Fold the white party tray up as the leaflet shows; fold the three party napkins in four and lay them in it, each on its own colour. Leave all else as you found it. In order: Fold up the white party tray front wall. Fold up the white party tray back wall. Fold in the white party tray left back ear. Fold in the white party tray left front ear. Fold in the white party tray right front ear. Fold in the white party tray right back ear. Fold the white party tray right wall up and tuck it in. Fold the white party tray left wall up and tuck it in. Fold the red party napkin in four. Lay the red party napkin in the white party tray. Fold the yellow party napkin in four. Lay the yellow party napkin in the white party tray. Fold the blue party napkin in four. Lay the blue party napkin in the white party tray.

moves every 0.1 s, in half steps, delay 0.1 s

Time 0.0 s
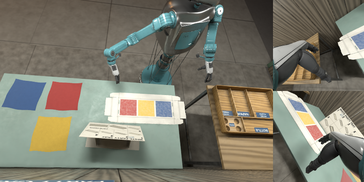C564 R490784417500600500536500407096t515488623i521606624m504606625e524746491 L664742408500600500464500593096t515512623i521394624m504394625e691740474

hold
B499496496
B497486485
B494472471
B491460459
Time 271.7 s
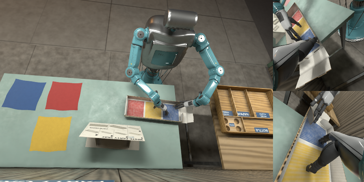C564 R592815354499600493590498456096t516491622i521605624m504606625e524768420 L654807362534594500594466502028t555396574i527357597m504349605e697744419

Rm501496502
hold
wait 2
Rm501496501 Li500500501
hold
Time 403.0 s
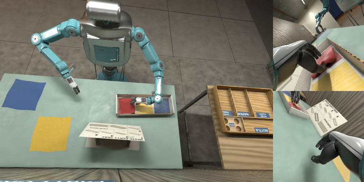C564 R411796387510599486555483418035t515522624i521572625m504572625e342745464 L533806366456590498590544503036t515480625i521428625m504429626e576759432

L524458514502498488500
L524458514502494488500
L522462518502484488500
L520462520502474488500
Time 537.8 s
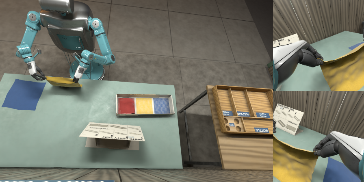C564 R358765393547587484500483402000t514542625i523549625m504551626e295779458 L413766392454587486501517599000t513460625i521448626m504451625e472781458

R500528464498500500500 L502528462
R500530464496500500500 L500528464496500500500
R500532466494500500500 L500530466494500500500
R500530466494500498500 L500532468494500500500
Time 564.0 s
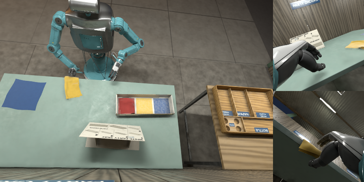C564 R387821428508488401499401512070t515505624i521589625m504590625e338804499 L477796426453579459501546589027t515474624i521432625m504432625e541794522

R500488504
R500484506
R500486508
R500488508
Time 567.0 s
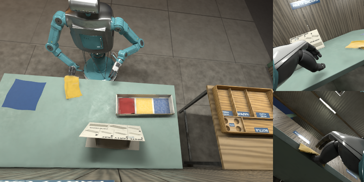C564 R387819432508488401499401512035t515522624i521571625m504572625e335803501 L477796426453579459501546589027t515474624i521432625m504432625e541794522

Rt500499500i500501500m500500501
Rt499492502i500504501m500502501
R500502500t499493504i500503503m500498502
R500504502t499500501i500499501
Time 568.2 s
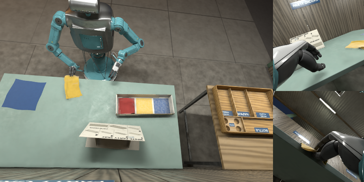C564 R387820432508488401499401512006t516535624i521557626m504556626e336803501 L477796426453579459501546589027t515474624i521432625m504432625e541794522

Rt500504500i500494500m500494500
Rt499504500i500494499m500494499
Rt500505500i500493498
Rm500497499
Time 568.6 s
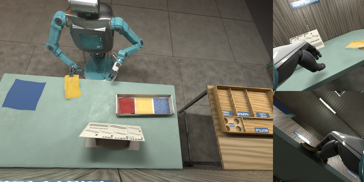C564 R387820432508488401499401512000t515537625i521552626m504550626e336803501 L477796426453579459501546589027t515474624i521432625m504432625e541794522

Rt500508497i499494498m500497498
Rt501515495i499490496m501494497
R500498500502500500500t502520492i498487494m501492496
R498486498508500500500i498487495 L500498500500502498500
R498470498516500500500 L500494498
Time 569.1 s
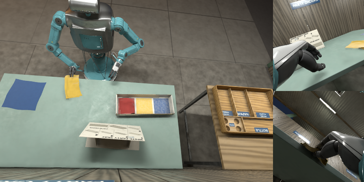C564 R387820432508488401499401512000t515537625i522550625m504548626e335803501 L477796426453579459501546589027t515474624i521432625m504432625e541794522

R500450496526500502500 L502490498500504496500
R502438494532500504500 L504490498500506494500
R502434490534498504500 L504490496500506492500
R502438484534496504500 L502490496500506492500
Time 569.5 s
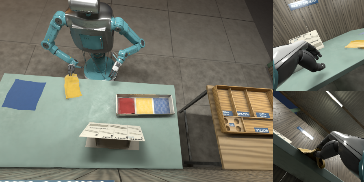C564 R387811431507506400501400494000t515537625i520549625m504548626e325797504 L478794426455580461505546588027t515474624i521432625m504432625e544791520

R500438476532494504500 L500490498502506492500
R502440472532492504500e460454486 L502488498502506494500
R502442468534492504500e466454480 L504488498500506494500
R504446466534494504500e472456476 L504490498500506494500
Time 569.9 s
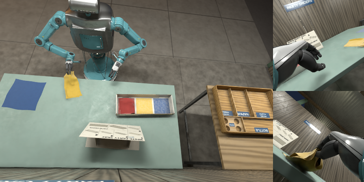C564 R388799427510530405504405470000t515537625i520549625m504548626e315788503 L478792425457583463511545588027t515474624i521432625m504432625e547788516

R504446468534494504500 L502490498500506494500
R506446470532492504500 L502488496500506492500
R506446470532486506500 L502488496500506492500
R504446466530484508500 L504488496500506494500
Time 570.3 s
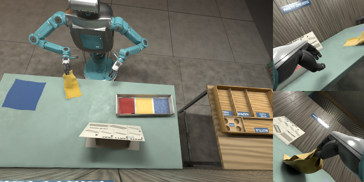C564 R389788421513553416509415448000t515537625i520550625m504548626e310779498 L479790425460585465517545588027t515474624i521432625m504432625e550784513

R502448466530482510500 L502490496502506494500
R504450468530482510500 L502490496502506494500
R506452470530482508500 L502490496500506494500
R506452470530484508500 L502490498500506492500
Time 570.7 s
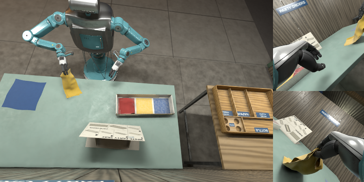C564 R390778414519570431522429433000t515537625i520550625m504548626e307766490 L479788424463587467523543587027t515474624i521432625m504432625e552780510

R506454476530484510500 L502488498500506492500
R508454482530482510500 L502490498500506494500
R508456490526478510500 L502490496500506494500
R508458496522474510500e502444480 L502490496500506494500
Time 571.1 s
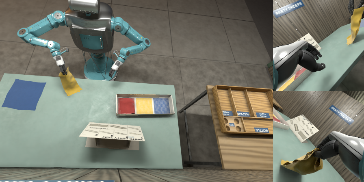C564 R391769409520584450535446423000t515537625i520550625m504548626e307754482 L480786423466589468529542586027t515474624i521432625m504432625e554776507

R510462498518472512500 L502490498500506494500
R510462498516472512500 L502490498500506494500
R512464498516470512500 L502488498500506492500
R512464500514470512500 L502490498502506492500
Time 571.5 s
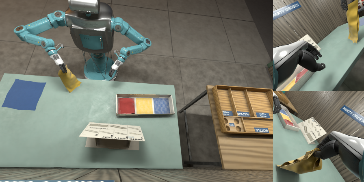C564 R393760409521592466553460425000t515537625i520550625m504548626e308744478 L480784423469590470535541585027t515474624i521432625m504432625e555774505

R512464500514470512500 L502490496502506494500
R514464500514470512500 L502490496500506494500
R514468500514470512500 L502488498500506494500
R514470500514470512500 L502488498500506494500
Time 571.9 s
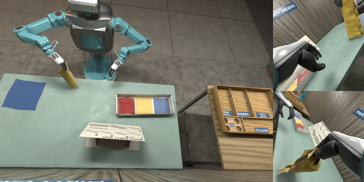C564 R396753410519596480572473436000t515537625i520550625m504548626e312738472 L481781422472592472540538583027t515474624i521432625m504432625e556771502

R516470502512468512500 L502488498500506494500
R518470504508468510500 L502488498500506492500
R518472506504466508500 L502490498500506492500
R518474508502466506500e532480476 L502488496500506494500
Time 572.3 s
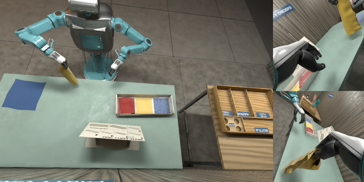C564 R399747410514599492586484452000t515537625i520550625m504548626e320734464 L482779422476593473546536581027t515474624i521432625m504432625e556769499

R520474510502466506500 L502490496502506494500
R522474512502466508500 L502490498502506494500
R522474512502466508500 L502490498500506494500
R522476512502468506500 L504490498500506494500
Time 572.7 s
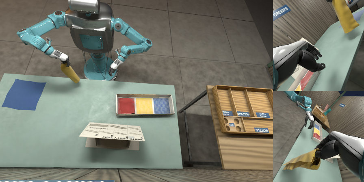C564 R403741413510599497596489475000t515537625i520550625m504548626e327730459 L482777421479594475551533579027t515474624i521432625m504432625e556768496

R518482510502474504500 L502492498500506494500
R514488508502482504500 L500494498500504496500
R508494506
R504498502500496502500
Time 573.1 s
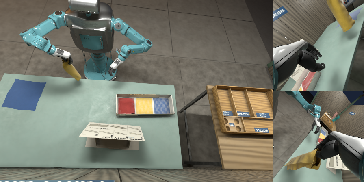C564 R406737415507600500600493494000t515537625i520550625m504548626e334727455 L483775421482595475555531577027t515474624i521432625m504432625e555766494

R500500500
hold
hold
hold
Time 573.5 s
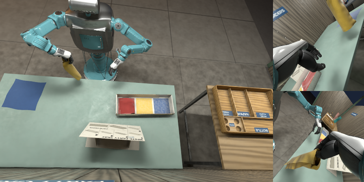C564 R407737415506600500600494496000t514537625i520550625m504548626e335727455 L482775421482595475555531577027t515474624i521432625m504432625e555766494

hold
hold
hold
hold
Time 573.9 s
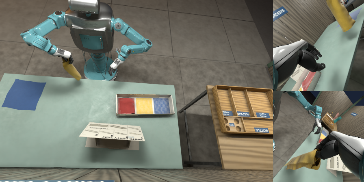C564 R407737415507600500600493496000t514537625i520550625m504548626e335727455 L482775421482595475555531577027t515474624i521432625m504432625e555766494

hold
hold
hold
hold
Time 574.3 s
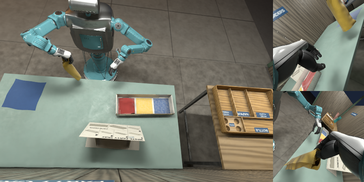C564 R407737415507600500600493496000t514537625i520550625m504548626e335727455 L482775421482595475555531577027t515474624i521432625m504432625e555766494

hold
hold
hold
hold
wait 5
